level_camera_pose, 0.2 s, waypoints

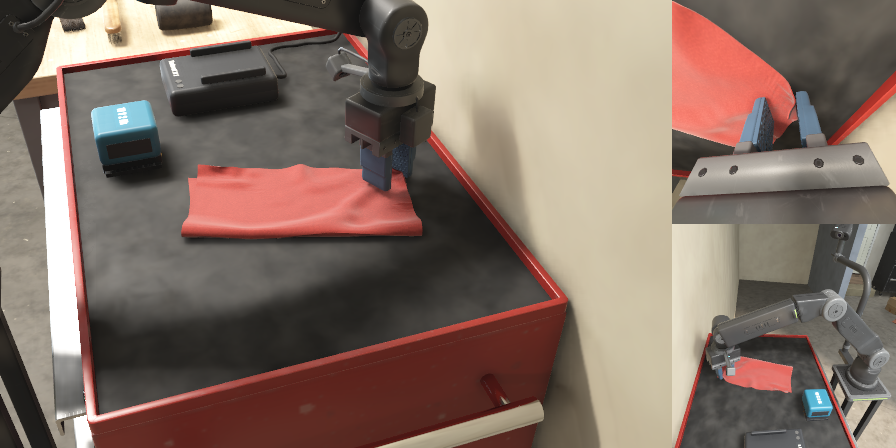R 59 513 742, 0 100 0, 69 0 72, 28. Camera 1493, 0 63 78, 100 1 0
R515628435500600500569500572028

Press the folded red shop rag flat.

R516628437500600500569500572028
